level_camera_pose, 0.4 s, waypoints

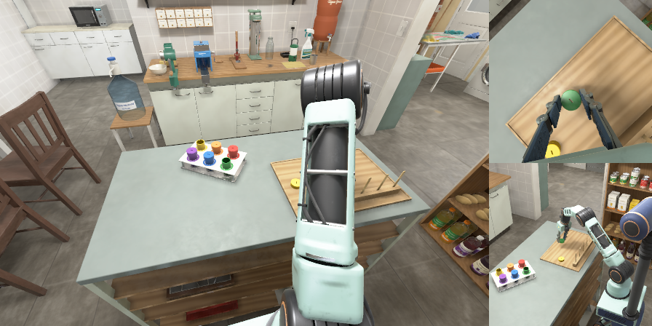R 336 559 678, 8 97 23, 96 -1 -29, 44. Base. Camera 643, 0 67 74, 100 0 0
R584640419508597523596499471044 B500500500

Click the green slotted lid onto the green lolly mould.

R547633416498597523599500511028
